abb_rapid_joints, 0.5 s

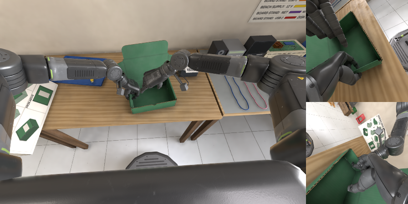R joints 78 34 -95 95 104 -42 -64, 450 -14 900, 26 14 -96, -30 95 6, 53, tips 15 0 125, 15 92 126, 6 44 74, -10 40 66, -21 39 59. L joints 88 29 -117 88 95 -42 -19, 456 98 820, -8 28 -96, -26 92 29, 2, tips 16 -35 123, 19 -57 122, 7 -46 62, -10 -43 56, -22 -42 51. Torso joints 328. Base. Head -3 58. Camera 68 -5 1404, 52 -3 -85, -6 -100 0
T_ROB_R: MoveAbsJ [78.3,34.1,-94.6,95.1,104.2,-41.8,-63.6], vmax, fine, tool0;
T_ROB_R: g_MoveTo 52.6;
T_ROB_R: Set_thumb [15.1,0.2,124.6];
T_ROB_R: Set_index [15.5,91.7,125.6];
T_ROB_R: Set_middle [6.2,43.8,74.1];
T_ROB_R: Set_ring [-9.6,39.8,66.1];
T_ROB_R: Set_little [-21.5,39.2,59.4];
T_ROB_L: MoveAbsJ [87.8,28.8,-117.2,87.9,95.2,-41.6,-18.5], vmax, fine, tool0;
T_ROB_L: g_MoveTo 1.7;
T_ROB_L: Set_thumb [15.8,-34.9,122.7];
T_ROB_L: Set_index [18.7,-57.0,122.1];
T_ROB_L: Set_middle [6.7,-46.2,62.4];
T_ROB_L: Set_ring [-9.9,-43.4,56.2];
T_ROB_L: Set_little [-21.8,-42.2,51.0];
Set_torso [328.1];
Set_base [0.0,0.0,0.0];
Set_head [-3.5,57.7];

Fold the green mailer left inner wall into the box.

T_ROB_R: MoveAbsJ [75.7,34.0,-98.3,105.9,87.4,-24.8,-61.4], vmax, fine, tool0;
T_ROB_R: g_MoveTo 39.9;
T_ROB_R: Set_thumb [15.2,8.7,116.4];
T_ROB_R: Set_index [15.0,82.3,112.8];
T_ROB_R: Set_middle [6.2,43.8,73.8];
T_ROB_R: Set_ring [-9.7,39.7,66.2];
T_ROB_R: Set_little [-21.2,39.2,58.9];
T_ROB_L: MoveAbsJ [87.1,28.8,-117.2,87.3,95.3,-41.0,-19.0], vmax, fine, tool0;
T_ROB_L: g_MoveTo 0.2;
T_ROB_L: Set_thumb [24.8,-65.9,107.7];
T_ROB_L: Set_index [19.7,-40.9,115.0];
T_ROB_L: Set_middle [6.6,-45.2,62.4];
T_ROB_L: Set_ring [-10.1,-43.2,56.5];
T_ROB_L: Set_little [-21.4,-42.2,50.9];
Set_base [0.0,-0.1,0.0];
